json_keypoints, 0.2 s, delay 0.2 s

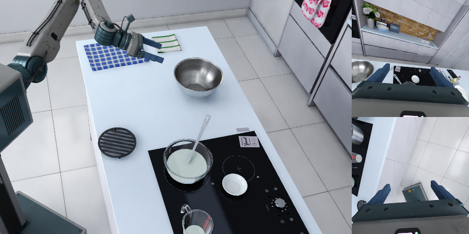R 442 -383 362, 31 14 -94, -31 -92 -24, 110. L 495 492 565, 84 44 -33, 52 -82 25, 110. Camera 1055 -593 1578, -26 61 -75, 88 47 8
{"right": {"points": [405.0, -399.6, 474.8, 462.3, -323.2, 377.3, 421.7, -442.8, 346.5]}, "left": {"points": [394.2, 439.8, 604.1, 528.7, 438.9, 580.9, 460.9, 545.1, 548.7]}}

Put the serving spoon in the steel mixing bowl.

{"right": {"points": [405.0, -399.1, 474.9, 462.4, -322.8, 377.4, 421.8, -442.4, 346.5]}, "left": {"points": [442.9, 499.4, 570.6, 578.5, 505.1, 556.1, 506.3, 597.1, 499.5]}}
